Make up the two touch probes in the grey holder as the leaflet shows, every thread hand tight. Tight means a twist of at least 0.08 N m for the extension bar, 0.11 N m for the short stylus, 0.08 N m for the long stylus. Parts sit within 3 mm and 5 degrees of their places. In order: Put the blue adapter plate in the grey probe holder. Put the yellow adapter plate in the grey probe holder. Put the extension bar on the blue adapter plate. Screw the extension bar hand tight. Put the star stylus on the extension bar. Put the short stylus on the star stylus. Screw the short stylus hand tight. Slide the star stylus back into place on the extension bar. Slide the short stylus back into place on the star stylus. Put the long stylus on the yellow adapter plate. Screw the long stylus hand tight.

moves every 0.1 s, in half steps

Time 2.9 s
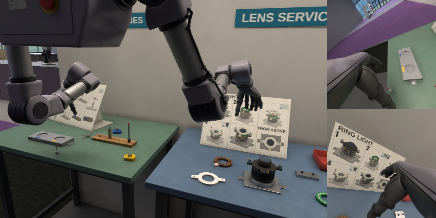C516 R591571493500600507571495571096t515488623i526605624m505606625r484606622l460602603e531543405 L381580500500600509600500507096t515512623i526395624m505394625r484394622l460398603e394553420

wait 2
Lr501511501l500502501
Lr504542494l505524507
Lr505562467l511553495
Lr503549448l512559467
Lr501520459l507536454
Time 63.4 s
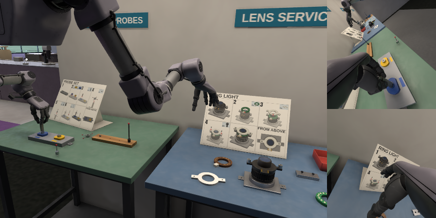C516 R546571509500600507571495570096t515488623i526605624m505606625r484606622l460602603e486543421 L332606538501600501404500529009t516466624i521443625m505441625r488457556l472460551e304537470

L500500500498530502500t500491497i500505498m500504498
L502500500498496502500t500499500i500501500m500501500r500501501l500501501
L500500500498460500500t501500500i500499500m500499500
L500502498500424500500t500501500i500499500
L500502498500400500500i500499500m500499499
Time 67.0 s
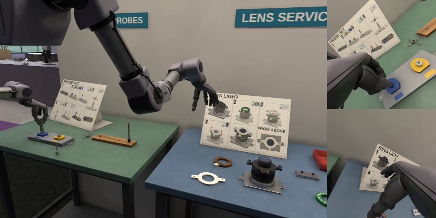C516 R546572509500600507571495570096t515488623i526605624m505606625r484606622l460602603e486543421 L333606538499600500459500409009t515466624i521442625m505441625r488458556l472461551e301541441

L498500500498604498500
L498500500498602498500
L498500502498604498500
L498500502498602498500
L500500502498600498500
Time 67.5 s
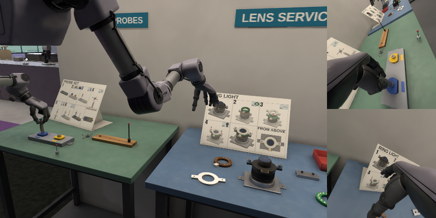C516 R546572509500600507571495570096t515488623i526605624m505606625r484606622l460602603e486543421 L332606538499600501401499487009t515466624i521442625m505441625r488457556l472460550e297536461

L500500500498592498500
L500500500498568500500
L500500500496540500500t500489497i500505499m500506498
L500500500496502500500t500497500i500501500m500501500
L500500500498466500500t500501500i500499500m500499500
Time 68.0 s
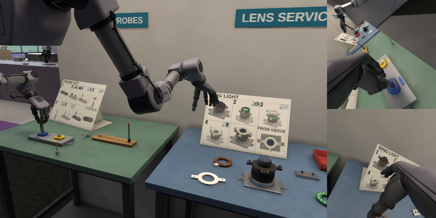C516 R546571510500600507571495570096t515488623i526605624m505606625r484606622l460602603e486543421 L332606538500600500406500534011t515467625i521441625m505440626r488457556l472460550e307537472

L500502498500430502500
L502502498500404502500t500500499m500500499
L502502498500390500500t500501500i500499500m500499500
L502500500502386498500t501503500i500496500m500496500
L502500500502386498500t501506500i501493500m500493500r500501504l500501503
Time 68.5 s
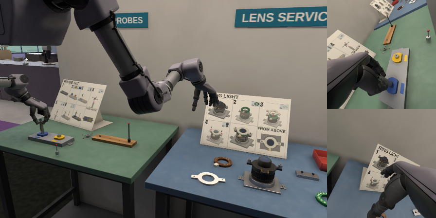C516 R546572509500600507571495570096t515488623i526605624m505606625r484606622l460602603e486543421 L332606538499600499411498454016t515469624i522438625m505438626r488457556l472460550e294536453

L504500500502386498500t500504500i501493500m500495500r500501505l500501504
L504498500504388500500i500497500r500501505l500501504
L504498502504386502500r500501505l500501505
L504500502502386502500r500501505l500501504
L502502504502382502500l500501504
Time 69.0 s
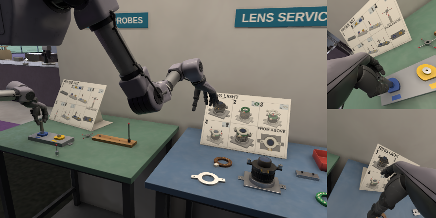C516 R546572509500600507571495570096t515488623i526605624m505606625r484606622l460602603e486543421 L333606538501600499483499402025t515473624i522433625m505433626r489459563l473462557e311546436

L502500502502380502500
L500500502500380502500t500498500i500501500m500502500
L500500502500384504500t500495500i500504500m500505500
L500498504500394504500t500495500i500504500m500506500
L502498502500418504500t500495500i500505500m500506500
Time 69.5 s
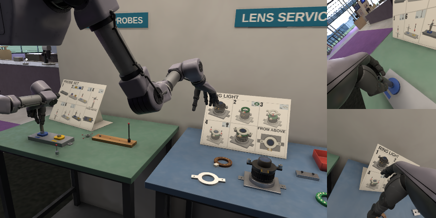C516 R546571509500600507571495570096t515488623i526605624m505606625r484606622l460602603e486543421 L333606539501600500581499442017t515469624i522436625m505437626r489460566l473462560e336553443

L500498502500444502500t500496500i500505500m500506500
L500500498498472502500t500498500i500505500m500501500
L500500500498490502500t500501500i500505500m500500499
Lt500498500i500501500m500503499
Lt501491498i500503499m500507498r500500499l500500499
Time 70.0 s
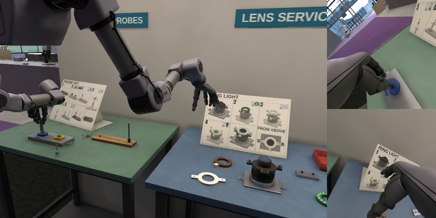C516 R546572509500600507571495570096t515488623i526605624m505606625r484606622l460602603e486543421 L333606539500600500594500465013t515469625i521441626m505439626r489460566l473462560e341553449

L502500498500502500500t502485496i500505498m500508498r500500497l500500497
L502500498500514500500m500507497
L500502500500532500500t501486496i499506498m500508497r500500497l500500498
L500502500500560500500i499507498r500500497l500500498
L500502498500582498500t501485495l500500498
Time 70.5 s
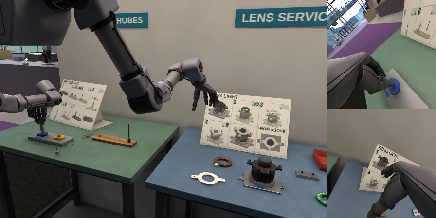C516 R546571509500600507571495570096t515488623i526605624m505606625r484606622l460602603e486543421 L333606539500600500582500443010t515467625i521442625m505441626r489460562l473462556e338553444

L500502498500594498500t501483494i499508497m500509496r500500497l500500498
L500502498500602500500t501481494i499509497m500510496l500499498
L500502498500604500500r500499497l500499498
L500500498500602498500l500499498
L500500498500604498500r500499498l500499498
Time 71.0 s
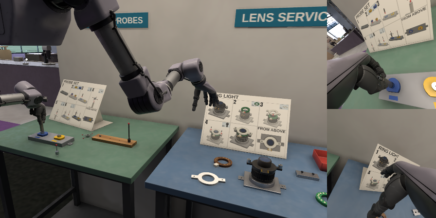C516 R546572509500600507571495570096t515488623i526605624m505606625r484606622l460602603e486543421 L333606538499600499508500400009t515467625i521442625m505442626r488459557l473461553e316548435

L500502498500604498500
L498502498500602498500
L498502498498602498500t501481493r500499499l500499499
L498502498498602498500
L498502500498604498500
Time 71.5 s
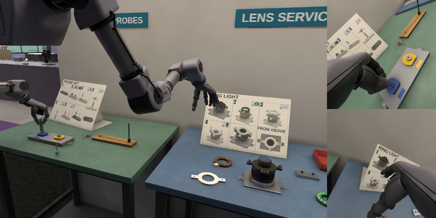C516 R546572509500600507571495570096t515488623i526605624m505606625r484606622l460602603e486543421 L333606538498600500425499434009t515467625i521442625m505442626r488457556l472460551e295537447

L498500500498602498500
L498500500498602498500
L498500500498600498500
L500500500496594498500
L500500502496572500500
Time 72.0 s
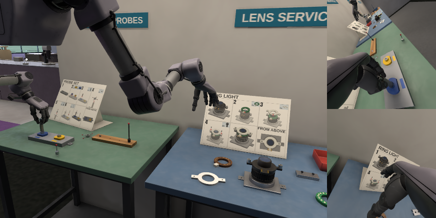C516 R546572509500600507571495570096t515488623i526605624m505606625r484606622l460602603e486543421 L332606538500600501402500518009t515466625i521442625m505442626r488457556l472460551e303537468

L500500502498546500500t500486496i500507498m500507497
L500500500498510500500t500495499i500502499m500502499
L500500500498474502500t500501500i500499500m500499500
L500502498498438502500
L500502498500410500500i500499500
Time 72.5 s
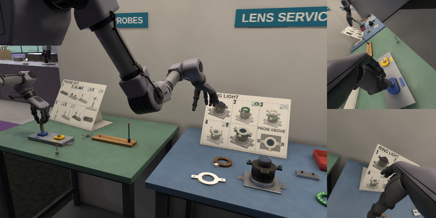C516 R546571509500600507571495570096t515488623i526605624m505606625r484606622l460602603e486543421 L333606538499600500401499516013t515469625i522440626m505440626r488457556l472460551e303537468

L500502498500392500500t500500499i500499500m500499500
L502500500500384500500t500503500i500497500m500497500
L504500500502382498500t500506500i501493500m500492499r500501503l500501502
L504500500504386498500i501492499m500493499r500501505l501502505
L504500500504386500500t500502500i500496500m500496500r500501505l501503506
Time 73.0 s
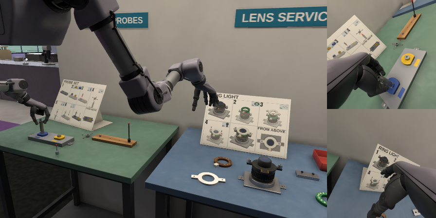C516 R546572509500600507571495570096t515488623i526605624m505606625r484606622l460602603e486543421 L332607538500600499434499424025t515473625i522433625m505433626r488458558l473461553e297538445

L504500500502388500500r500501506l500501505
L502500502502384502500i500501500m500501500r500501505l500500504
L502500502502382502500r500501504
L502500502502380502500
L500500502502382504500t500498500i500501500m500502500
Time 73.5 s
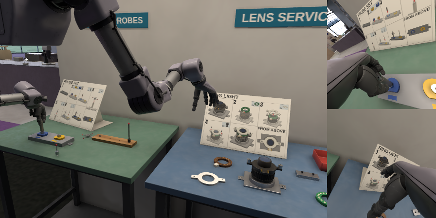C516 R546571509500600507571495570096t515488623i526605624m505606625r484606622l460602603e486543421 L333607538502600499531499405025t515473625i522433625m505433626r489460566l473462559e321550436

L500498504500384504500t500494500i500504500m500505500
L502498504500392504500i500505500m500506500
L502498502500414504500t500494500i500505500m500506500
L502500500500440502500t500495500i500505500m500506500
L500500498498468502500t500499500i500505500m500501499
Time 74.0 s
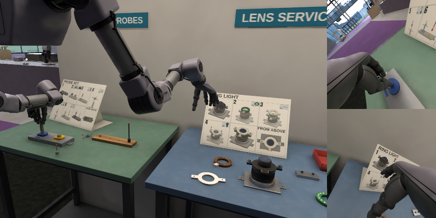C516 R546571509500600507571495570096t515488623i526605624m505606625r484606622l460602603e486543421 L333606539500600501592500460013t515467625i522439625m505439627r489460566l473462559e340553447

L500500500i500505500
Lt501492498i500502499m500505498
Lt502486496i500503498m500508498r500500498l500500498
Lt502484495i500505498m500509497r500500497
L500500500500512500500r500500497l500500497
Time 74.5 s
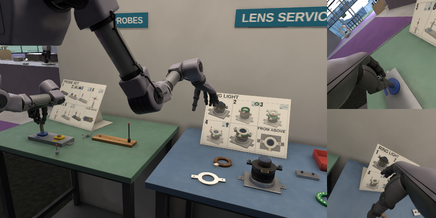C516 R546571509500600507571495570096t515488623i526605624m505606625r484606622l460602603e486543421 L333606539500600500593500464010t515466625i522440625m505440626r489460564l473462558e341553449

L498502500500526500500t501486496r500500497
L498502500500552500500t501487496r500500497l500500498
L500502500500578500500t501486496i500506498r500500497l500500498
L500502498500594498500t501484495i500506498m500509497r500499497l500500498
L500502496500602498500t501482494i499507497m500509496r500499497l500499498
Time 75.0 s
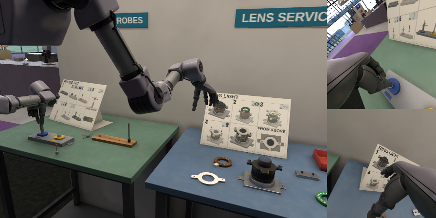C516 R546571509500600507571495570096t515488623i526605624m505606625r484606622l460602603e486543421 L333606539499600500570500428010t515466625i521441625m505441626r489460560l473462555e332552439

L500502498500604498500t501481493m500510496l500499498
L500502498500602498500r500499498l500499498
L500500498502604498500m500509496l500499498
L500500498502604498500
L498500500500606498500
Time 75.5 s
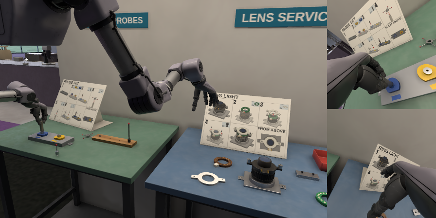C516 R546572509500600507571495570096t515488623i526605624m505606625r484606622l460602603e486543421 L333606538499600500475500403009t515466624i521441625m505441626r488458556l472460551e307545437

L498500500498604498500
L498502500498602498500
L498502500498604498500
L498500500498604498500
L500500500498604496500
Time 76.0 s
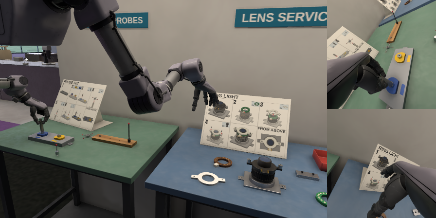C516 R546572509500600507571495570096t515488623i526605624m505606625r484606622l460602603e486543421 L332606538498600500408499462009t515465624i522441625m505441626r488458556l472460551e295536455

L500500500498602496500
L500500502498598498500
L502500500498580500500
L502500500498554500500t500485495m500508497r500499500
L500500500498516500500t500494498i500503499m500504499
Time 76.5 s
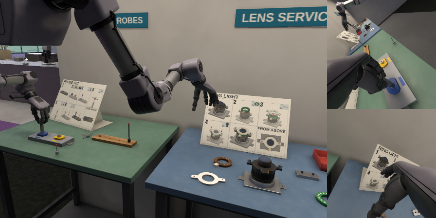C516 R546571510500600507571495570096t515488623i526605624m505606625r484606622l460602603e486543421 L332606538500600501406500535009t515465624i522441625m505441626r488458556l472460551e307538472

L500500500498482500500t500501500i500499500m500500499r500501500
L500502498498444502500m500499500r500501500
L500502498500412500500i500499500
L500502498500394500500t501500500i500499500m500499500
L502500500500386500500t500502500i500498500m500498500
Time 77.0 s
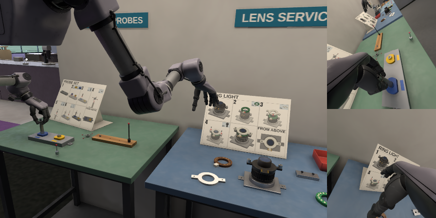C516 R546572509500600507571495570096t515488623i526605624m505606625r484606622l460602603e486543421 L332607538499600499402499482014t515468625i522439625m505439626r488458556l472460551e297536460

L504500500502382500500t500506500i501494500m500493499r500500502l500501502
L504500500504386498500i501492500r500501505l500501504
L504498500504388498500i500496501m500497500r500501505l501502505
L504498502504388500500r500501506l500501505
L504500502502386502500i500502500r500501505l500501504
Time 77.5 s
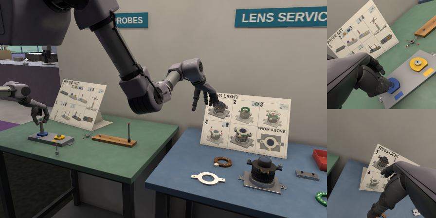C516 R546571509500600508571495570096t515488623i526605624m505606625r484606622l460602603e486543421 L333606538501600499455499410026t515473625i522432626m505433626r489459561l473462556e303542439

L502500502502382502500
L502500502502380502500r500500502
L502500502502380504500t500499500i500501500m500501500l500500501
L502500504500382504500t500495500i500504500m500505500
L502498504500390504500t500494500i500505500m500506500
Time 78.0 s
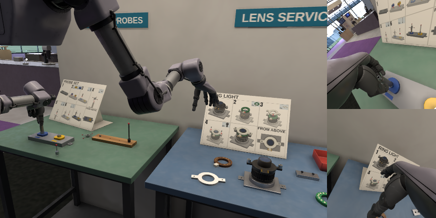C516 R546571509500600507571495570096t515488623i526605624m505606625r484606622l460602603e486543421 L333607538501600500564499423022t515472625i522435625m505435626r489460566l473463559e331552439

L500498502500408504500t500494500i499505500m500506500
L500500500500436502500t500495500i499505500m500506500
L500500500498462502500t500497500i499505500m500501499
Lt500500499i499506500
Lt501493498i500502499m500505498
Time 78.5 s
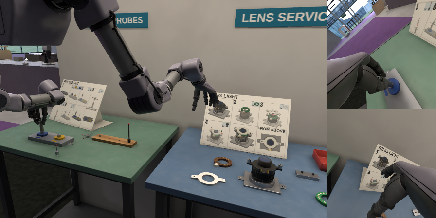C516 R546571509500600507571495570096t515488623i526605624m505606625r484606622l460602603e486543421 L333606539500600500593500464013t515468625i521441626m505439626r489460566l473463560e341553449

L500500498500500500500t501487496i500504498m500508498r500500497l500500498
Lt501485496i500504498m500508498
Li500505498m500507497r500500497l500500497
L500500500500508500500r500500497
L500500500500522500500m500508497l500500498
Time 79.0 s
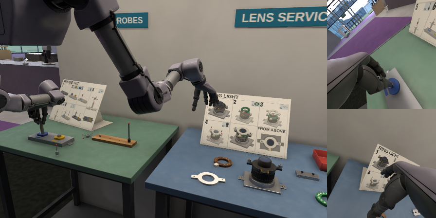C516 R546571509500600507571495570096t515488623i526605624m505606625r484606622l460602603e486543421 L333606539500600500593500462010t515466625i521441625m505440626r489460562l473463557e341553448

L500500500500548500500i500506498r500500497l500500498
L500500498500574500500
L500500498500592500500t501485495m500508496r500499497l500500498
L498500498500600500500t501483494i499507497m500509496l500499498
L498500498500604498500t502482494i499508497m500510496r500499498l500499498
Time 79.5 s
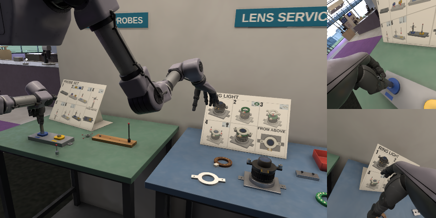C516 R546571509500600507571495570096t515488623i526605624m505606625r484606622l460602603e486543421 L333607539499600499550500413009t515466624i521442625m505441626r488459558l473462553e328552437

L498500498500604498500r500499498l500499498
L500500498502602498500t501482494
L500500498502602498500m500509496r500499499l500499499
L498500498500602498500
L498500500498602498500
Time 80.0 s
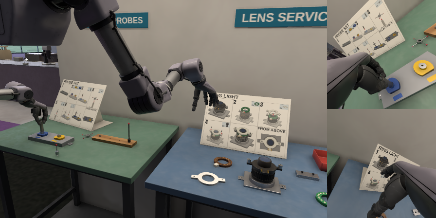C516 R546572509500600507571495570096t515488623i526605624m505606625r484606622l460602603e486543421 L333607538499600500469500405009t516466625i521442625m505441626r488458556l473461551e303543439

L498500500498604498500
L498500500500602498500
L498500500498602498500
L498500500498606498500
L498500502498602498500
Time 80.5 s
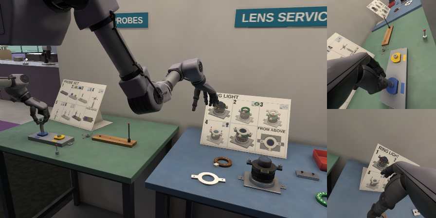C516 R546572509500600507571495570096t515488623i526605624m505606625r484606622l460602603e486543421 L333607538499600501403499477009t516466625i521442625m505441626r488457556l472461551e296536458

L498500502498598498500
L500498502498582498500
L502498502498560500500t500483494i499507498l500499499
L500500500498524500500t500492497i500503499m500504498
L500500498498488500500t501500500i500500499m500501500l500501500
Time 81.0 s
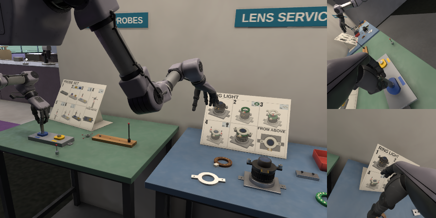C516 R546571509500600507571495570096t515488623i526605624m505606625r484606622l460602603e486543421 L333606538501600501407500536010t516466624i521442625m505441626r488457556l472460551e307538473

L498502498498450502500t500501500i500499500m500499500l500501501
L500502500498418502500
L502500500500398500500t500500499i500499500m500499499
L502500498502386500500t500501500i500499500m500499500
L502500498502384498500t500505500i501495500m500494500r500500501l500500501
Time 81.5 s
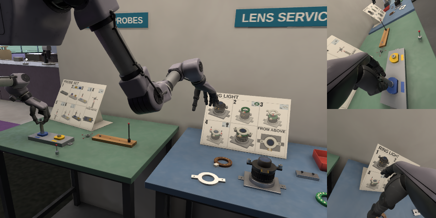C516 R546571509500600508571495570096t515488623i526605624m505606625r484606622l460602603e486543421 L332607538499600499403498476014t516468624i522439625m505439626r488457556l472461551e295536456

L504500500504384498500t500506500i501492500m500494500r500501505l500501504
L504500502504388500500t500504500r500503506l500501505
L504500500502388500500i500498500r500502507l500501505
L504500502502386500500r500501505l500501504
L502498502504386502500
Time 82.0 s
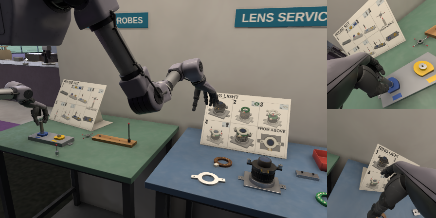C516 R546571509500600507571495570096t515488623i526605624m505606625r484606622l460602603e486543421 L333607538501600499480499402026t515474625i522433625m505433626r489460564l473462558e307545437

L502500502502380502500r500500502
L502500502502382502500
L502500504500384504500t500496500i500502500m500504500l500500501
L502500502500388504500t500495500i500504500m500506500
L502498502500402504500t499495500i500504500m500506500
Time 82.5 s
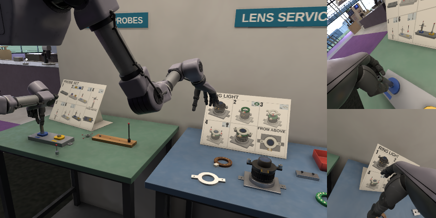C516 R546571509500600507571495570096t515488623i526605624m505606625r484606622l460602603e486543421 L333607538501600500575499434020t516471625i522435625m505436626r489460566l473463560e334553441

L500498502500430502500t499495500i500504500m500506500
L498498500498456502500t500495500i500504500m500506499
L500500500498480502500t500497500i500504500m500501499
Lt500500499i500505500
Li500503500
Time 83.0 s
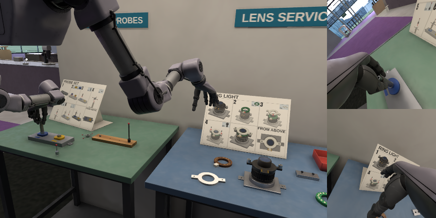C516 R546571509500600507571495570096t515488623i526605624m505606625r484606622l460602603e486543421 L333606539500600500593500464013t515468625i522440626m505439626r489460566l473463560e341553449

L500500500t501491498i500502499m500505499l500500499
Lt502484496i500504498m500508498r500500497l500500498
Lt503477493i499508497m500511496l500500497
L500500500500504500500t503477491i499510496m500512494r500500497
L500500500500510500500i499511496r500500497l500500497
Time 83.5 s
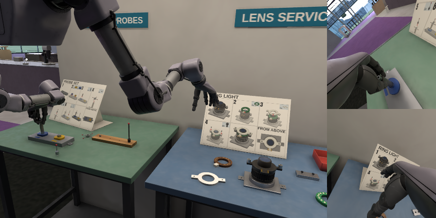C516 R546571509500600507571495570096t515488623i526605624m505606625r484606622l460602603e486543421 L333606539500600500593500463009t515465624i522441625m505441626r489460563l473463557e341553449

L498500500500522500500t502478492
L500500500500534500500r500500497l500500498
L500500500500542500500r500499497l500499498
L500502500500546500500
L500500500500548500500r500499498l500499498
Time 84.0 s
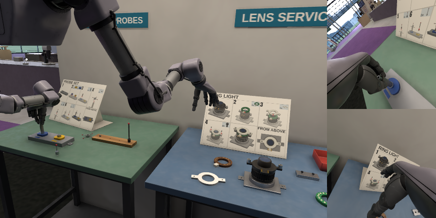C516 R546571509500600507571495570096t515488623i526605624m505606625r484606622l460602603e486543421 L333606539499600500578500437009t515465624i522441625m505441625r488459558l473462554e336553443

L500500498500546498500t502476491i499511496m500512494r500499498l500499498
L500502498500546498500t502475490i499512496m500513494
L500500500502546500500t503474489i499513495m500514493r500499499l500499499
L500500500502546500500t503472488r500499499l500499499
L500500500500546500500t503470486i499515494m500516492
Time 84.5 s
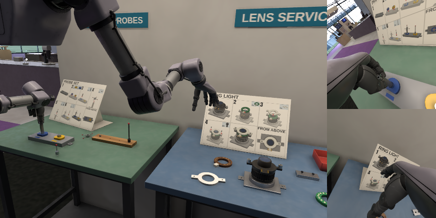C516 R546571509500600507571495570096t515488623i526605624m505606625r484606622l460602603e486543421 L333607538499600500545500411009t515465624i521441625m505441625r488458556l472460551e326551436

L500500500500546498500
L500500500500546498500
L498500498500546500500
L500500500500546500500
L500500500500542498500
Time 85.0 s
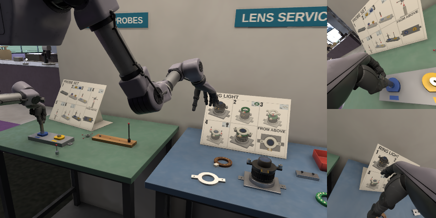C516 R546572509500600507571495570096t515488623i526605624m505606625r484606622l460602603e486543421 L333606538499600500504500400008t517464624i522441625m505441625r488457556l472460551e315548435

L500500500500532498500
L500500500500520498500t499471487i499516493
hold
hold
L502500500500500500500t498477490i499513495m500512494
